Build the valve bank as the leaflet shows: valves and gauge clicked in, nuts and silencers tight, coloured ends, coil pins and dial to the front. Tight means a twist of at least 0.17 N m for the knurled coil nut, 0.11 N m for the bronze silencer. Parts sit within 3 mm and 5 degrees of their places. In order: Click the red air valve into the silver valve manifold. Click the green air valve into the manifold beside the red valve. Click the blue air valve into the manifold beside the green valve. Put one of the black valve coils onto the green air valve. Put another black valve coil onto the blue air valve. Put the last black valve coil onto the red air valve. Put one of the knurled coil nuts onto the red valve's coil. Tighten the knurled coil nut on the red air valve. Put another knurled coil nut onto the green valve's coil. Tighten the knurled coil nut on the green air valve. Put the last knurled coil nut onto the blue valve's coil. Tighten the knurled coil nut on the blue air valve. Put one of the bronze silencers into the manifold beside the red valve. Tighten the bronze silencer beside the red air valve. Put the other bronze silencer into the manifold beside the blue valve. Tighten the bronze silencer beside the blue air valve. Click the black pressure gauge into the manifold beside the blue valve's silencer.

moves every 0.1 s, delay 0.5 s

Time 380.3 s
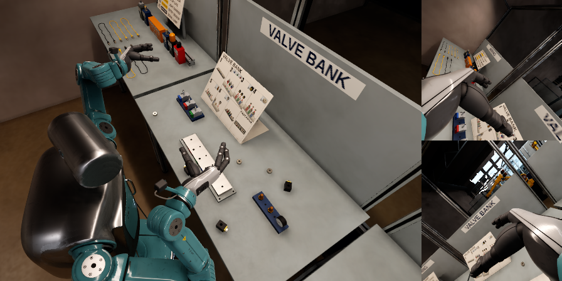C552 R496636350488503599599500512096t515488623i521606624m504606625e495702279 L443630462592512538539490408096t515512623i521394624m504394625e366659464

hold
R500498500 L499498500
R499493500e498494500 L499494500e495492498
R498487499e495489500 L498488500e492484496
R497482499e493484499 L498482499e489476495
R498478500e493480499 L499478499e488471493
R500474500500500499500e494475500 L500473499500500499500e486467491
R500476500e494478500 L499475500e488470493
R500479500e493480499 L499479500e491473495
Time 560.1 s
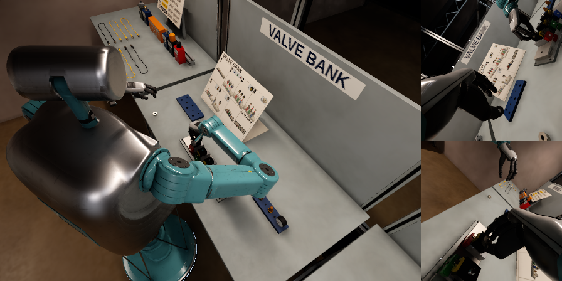C552 R484718423498600504452496588014t509532623i526560625m506561625e540669343 L423702478541584535410544499034t515478624i524429625m507428626e330681416

Rt515532485i496479491m501490495
R498500499500501500500t515535482i496477490m500488494
R498500499500502500500t514536482
R496500499499503501500m499493497e500500502
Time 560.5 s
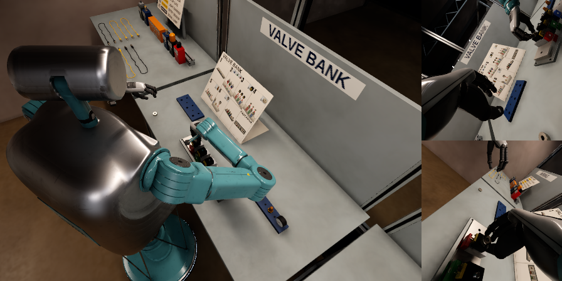C552 R485718423499600504465496594012t510533623i524562626m505558624e539671342 L423702479541584535410544499034t515478624i524429625m507428626e330681416

R495500499499504501500i497474488m500499500
R495500499500505500500i496473488m500504503
R495500499500506500500
Rt503527486i503479493m500495498
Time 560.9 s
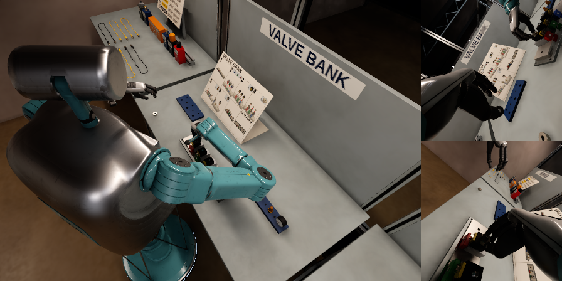C552 R485718424500600505466496594010t513534623i523563626m506553622e539671342 L423702479541584535410544499034t515478624i524429625m507428626e330681416

R495504498499501501500t501520489m499491495
Rm499491495
Rt497487506i499504501m501508505
Rt500497503i498499500m501505504
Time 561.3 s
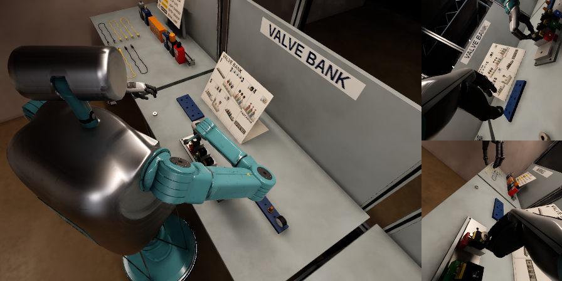C552 R486718424500600505473495596000t518547619i520555622m506550621e539672342 L423702479541584535410544499034t515478624i524429625m507428626e330681416

R495504497497498500500t502507498i497494498m501501502
R498503500495496499500m501499499
R499503500t499485506i500503501m501508505
Rt499485506i501501501m501510505
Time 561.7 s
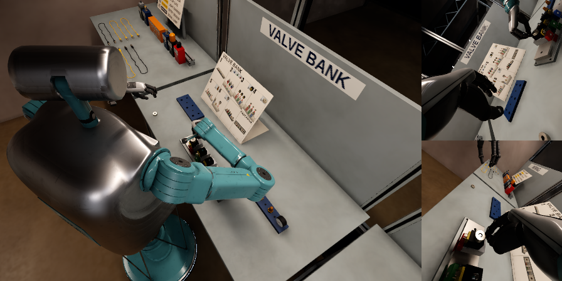C552 R486717425500600505476495597000t516554616i525553623m504544618e539672342 L423702479541584535410544499034t515478624i524429625m507428626e330681416

hold
R500500500500500500500t498487504
hold
Rt498495502
